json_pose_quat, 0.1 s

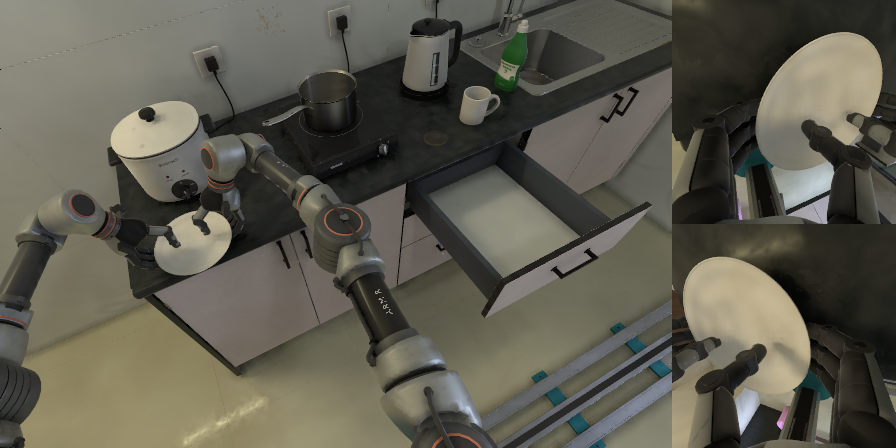R 753 -80 900, 3 37 -93, 1 -93 -37, 40, tips 0 -30 145, 23 29 147, 0 28 147, -23 28 147. L 753 60 900, 3 -38 -93, -1 -93 38, 40, tips 0 30 145, 23 -28 147, 0 -28 146, -23 -29 147. Base. Camera 93 -172 1605, 58 -20 -79, -44 -89 -9
{"right": {"position": [0.753, -0.080, 0.900], "rotation": [0.190, -0.982, -0.001, -0.017], "gripper": 0.040, "thumb": [0.000, -0.030, 0.145], "index": [0.023, 0.029, 0.147], "middle": [0.000, 0.028, 0.147], "ring": [-0.023, 0.028, 0.147]}, "left": {"position": [0.753, 0.060, 0.900], "rotation": [0.191, 0.981, -0.003, 0.018], "gripper": 0.040, "thumb": [0.000, 0.030, 0.145], "index": [0.023, -0.028, 0.147], "middle": [0.000, -0.028, 0.146], "ring": [-0.023, -0.029, 0.147]}, "base": [0.000, 0.000, 0.000]}

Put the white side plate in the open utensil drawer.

{"right": {"position": [0.743, -0.080, 0.909], "gripper": 0.025, "index": [0.023, 0.028, 0.147], "middle": [0.000, 0.022, 0.146]}, "left": {"position": [0.743, 0.060, 0.909], "rotation": [0.192, 0.981, -0.002, 0.014], "gripper": 0.025, "index": [0.023, -0.028, 0.146], "middle": [0.000, -0.023, 0.145], "ring": [-0.023, -0.028, 0.146]}}
